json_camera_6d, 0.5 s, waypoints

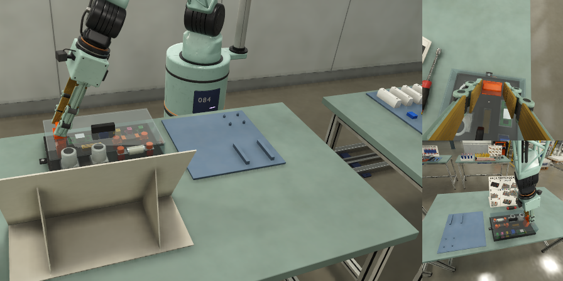R -438 -52 1251, -47 81 35, -38 -55 74, 53. Base. Camera 1617, 10 -82 -56
{"arm": {"position": [-0.438, -0.052, 1.251], "rotation": [-0.792, -0.217, -0.570, -0.385, -0.547, 0.743], "gripper": 0.053}, "base": [0.000, 0.000, 0.000]}

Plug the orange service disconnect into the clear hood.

{"arm": {"position": [-0.434, -0.079, 1.233], "rotation": [-0.801, -0.200, -0.564, -0.385, -0.549, 0.742], "gripper": 0.070}, "base": [0.000, 0.000, 0.000]}
